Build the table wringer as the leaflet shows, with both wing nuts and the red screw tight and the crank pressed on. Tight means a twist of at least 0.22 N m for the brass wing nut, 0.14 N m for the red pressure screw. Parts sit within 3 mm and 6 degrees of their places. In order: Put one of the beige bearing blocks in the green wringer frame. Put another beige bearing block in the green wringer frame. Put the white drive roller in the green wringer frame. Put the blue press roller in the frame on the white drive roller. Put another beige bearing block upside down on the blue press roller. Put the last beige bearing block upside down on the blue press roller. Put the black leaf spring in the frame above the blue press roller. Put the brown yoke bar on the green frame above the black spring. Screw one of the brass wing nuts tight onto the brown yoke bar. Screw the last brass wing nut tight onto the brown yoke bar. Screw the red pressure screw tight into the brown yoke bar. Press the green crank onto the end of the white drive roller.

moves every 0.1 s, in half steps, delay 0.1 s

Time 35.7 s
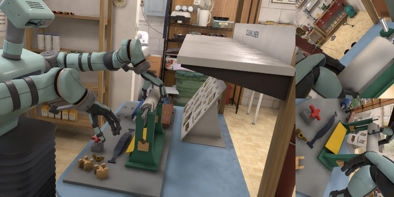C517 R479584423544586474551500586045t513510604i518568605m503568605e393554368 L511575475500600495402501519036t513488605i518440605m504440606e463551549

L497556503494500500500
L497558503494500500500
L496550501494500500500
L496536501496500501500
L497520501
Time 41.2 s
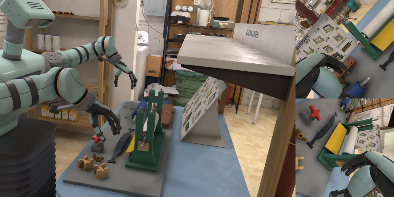C517 R479584423544586474551500586045t513510604i518568605m503568605e393554368 L479579542500600497402501518064t513499604i518422605m503422605e430548616

L526538590
L544550571503500499500
L559560551
L568566537
L566568530
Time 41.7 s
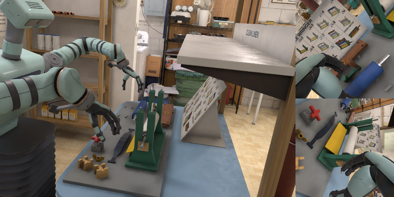C517 R479584423544586474551500586045t513510604i518568605m503568605e393554368 L489590564500600498402500518064t513499604i518422605m503422605e415545623

L544566520
L520556511
L505532504
hold
hold
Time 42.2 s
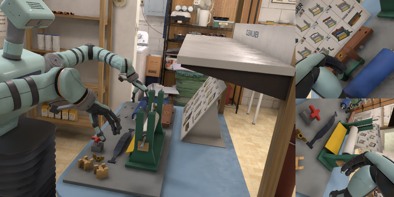C517 R479583423544586474551500586045t513510604i518568605m503568605e393554368 L500607569500600498402500518064t513499604i518422605m503422605e420554622

hold
hold
hold
L499496497
hold
hold
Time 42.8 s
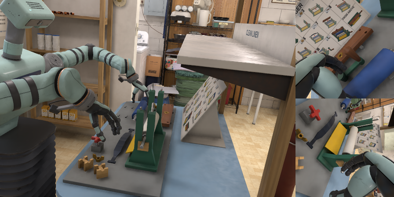C517 R479584423544586474551500586045t513510604i518568605m503568605e393554368 L500607569500600498402501518064t513499604i518422605m503422605e421554622

hold
L498516499502498501500
L498536499
L500538500
L497532501
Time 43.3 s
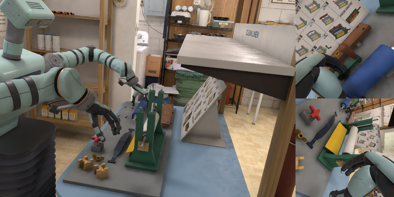C517 R479584423544586474551500586045t513510604i518568605m503568605e393554368 L500612568500600499402500517064t513499604i518422605m503422605e422557622

L497524501501498498500
L498518499
L498510499
hold
hold
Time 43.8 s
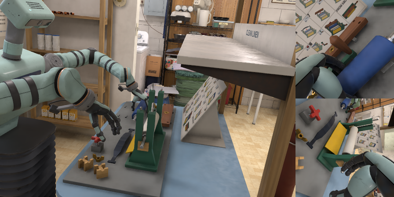C517 R479584423544586474551500586045t513510604i518568605m503568605e393554368 L500618569501600499401501516064t513499604i518422605m503422605e422560622

Lt500495500i500503500m500503500
Lt500493500i500505500m500505500
Lt500493500i500505500m500505500
Lt500494500i500505500m500505500
Lt500495500i500505500m500505500
Lt500495500i500505500m500505500
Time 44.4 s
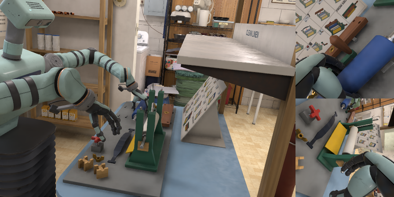C517 R479584423544586474551500586045t513510604i518568605m503568605e393554368 L500618569501600500401501516050t513491604i518429605m504428605e422560622

Lt500495500i500505500m500505500
Lt500501500i500505500m500505500
Li500505500m500505500
Li500505500m500505500
Li500505500m500502500
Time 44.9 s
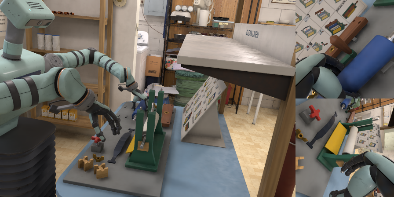C517 R479584423544586474551500586045t513510604i518568605m503568605e393554368 L500618569501600500401501516042t513491604i518436605m504436605e422560622

Lt501488499i500506499m500502499
Lt501477496i499512497m500505498
Lt502468493i499518495m500509498
Lt502471493m500509498
Lt502470492i500520494m500512497
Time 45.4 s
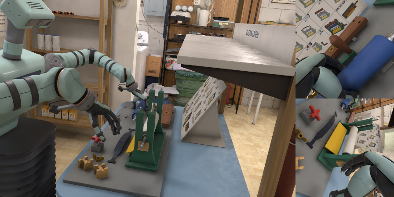C517 R479584423544586474551500586045t513510604i518568605m503568605e393554368 L500618569501600500401501516038t513488604i517438605m503437605e422560622

hold
hold
hold
hold
L498492499
L498476499
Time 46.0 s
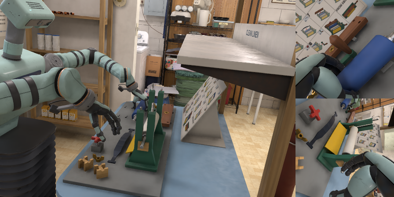C517 R479584423544586474551500586045t513510604i518568605m503568605e393554368 L500618569500600500401501516037t513488604i518439605m503438605e422560622

L498458499
L496446499
L496444499
L496460499
hold
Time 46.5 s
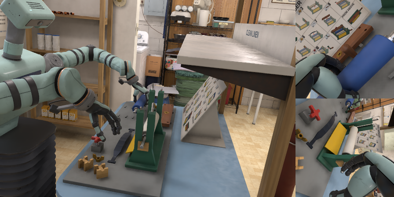C517 R479583423544586474551500586045t513510604i518568605m503568605e393554368 L500608569501600500401501516037t512488604i519439605m503438605e421556622

hold
hold
L499458496
L498422493
L496398492
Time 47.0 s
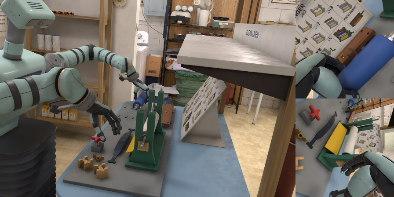C517 R479584423544586474551500586045t513510604i518568605m503568605e393554368 L500602568501600499401501516037t512487604i519439605m503438605e421554622

L496388492
L499384491
L501384490
L501384490
L499384489t503470491m501510497
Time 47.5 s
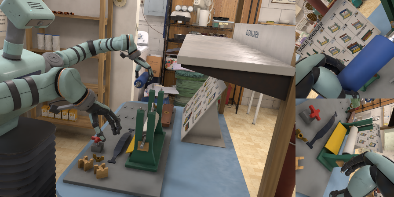C517 R479584423544586474551500586045t513510604i518568605m503568605e393554368 L501573566501600499401501516036t512487604i519439605m503438605e423548620

R496496499 L500384479
L501390465
L505410439
L509434415
L507462399
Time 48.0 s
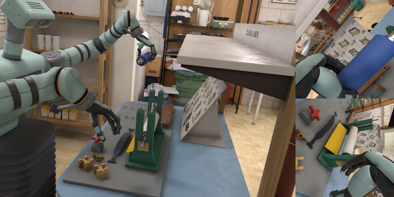C517 R479583423544586474551500586045t513510604i518568605m503568605e393554368 L502547556500600499401500517036t512487604i519439605m504438605e436543609

L505484392
L505494392
L507496393498502499500
L508496391
L508494389
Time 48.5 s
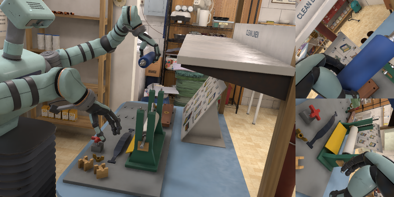C517 R479584423544586474551500586045t513510604i518568605m503568605e393554368 L505545526500600500401500517036t512487604i519439605m504438605e450537590

L510494390t504470491m500511497
L510492392
L510492392
L509494394e514502391
L509506402
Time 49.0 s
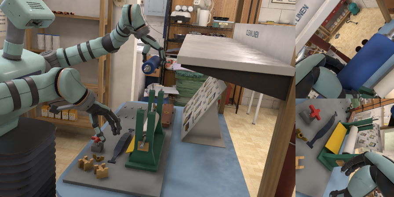C517 R479584423544586474551500586045t513510604i518568605m503568605e393554368 L508544495500600500401500517036t514487604i519439605m504438605e458533563

L508524410
L506542435
L504550461
L500532485
L498506499
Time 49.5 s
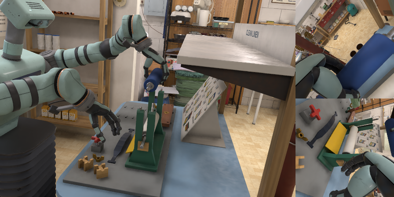C517 R479584422544586474551500586045t513510604i518568605m503568605e393554368 L511555475500600500401500517035t514487604i519439605m504438605e459537544

hold
hold
hold
hold
L496494505
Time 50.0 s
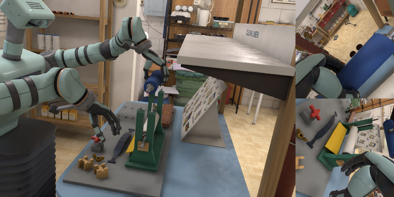C517 R479584423544586474551500586045t513510604i518568605m503568605e393554368 L511555475500600499401500517035t514486604i519439605m504438605e460538544

L496494507
hold
hold
hold
L495514503
L496536505503502499500
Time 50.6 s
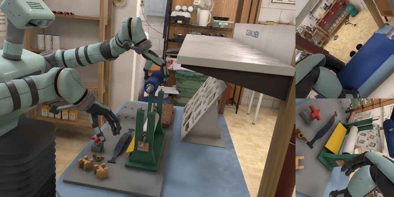C517 R479584423544586474551500586045t513510604i518568605m503568605e393554368 L511555476500600499401500517035t514486604i519439605m504438605e460539544

L499546504
L499546504
L497542503t501471492
L495534503
L495526503
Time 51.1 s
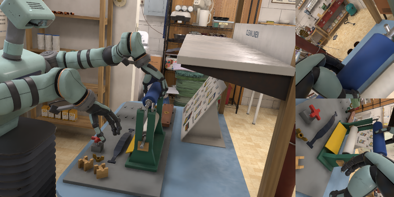C517 R479584423544586474551500586045t513510604i518568605m503568605e393554368 L511569476501600501402501518035t514486604i519439605m504438605e462546547

L495526503
L495538503
L497548501
L497544501
L497534503
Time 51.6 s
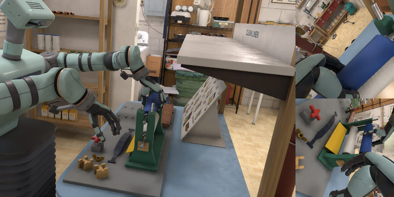C517 R479584423544586474551500586045t513510604i518568605m503568605e393554368 L511581476501600501402501518035t513487604i519439605m504438605e463553549

L497524503
L495514503
L495504503
L497496503
hold
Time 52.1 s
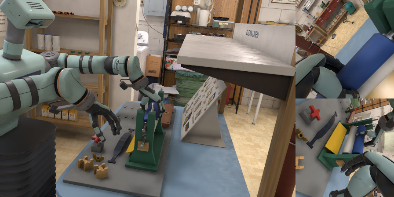C517 R479584423544586474551500586045t513510604i518568605m503568605e393554368 L510588476501600500402501518035t513486604i519439605m504438605e464557550

hold
L497500503t501485497i499510498m500505499
Lt500501500i500501500m500501500
Li500499500m500499500
Lt500501500i500499500m500498500
Lt500501500i500498500m500498500
Lt500502500i500497500m500497500
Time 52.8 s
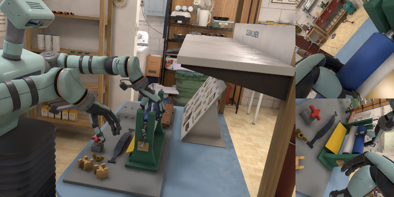C517 R479584423544586474551500586045t513510604i518568605m503568605e393554368 L510589476501600500402501518039t513488604i519437605m504437605e464557550

Lt500507500i500492500m500492500
Lt500511500i500487500m500487500
Li499489500
Lt499505500
hold
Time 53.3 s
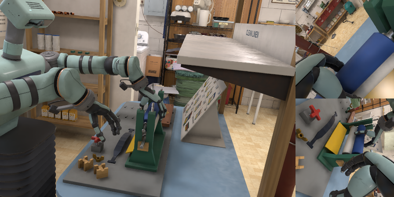C517 R479584423544586474551500586045t513510604i518568605m503568605e393554368 L510589476501600500402501518062t513499604i518424605m504424605e464557550

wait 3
Lt500494500i500505500m499505500
hold
Li500505500m500505500
Lt500495500i500505500m500505500
Lt500495500i500505500m500505500
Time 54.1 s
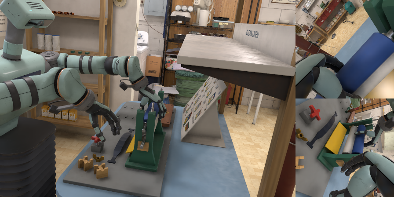C517 R479584423544586474551500586045t513510604i518568605m503568605e393554368 L510589476501600500402501518053t513494604i518428605m503428605e464557550

Lt500495500i500505500m500505500
Lt500495500i500505500m500505500
Lt500496500i500505500m500505500
Lt500496500i500505500m500505500
Lt500501500i500505500m500505500
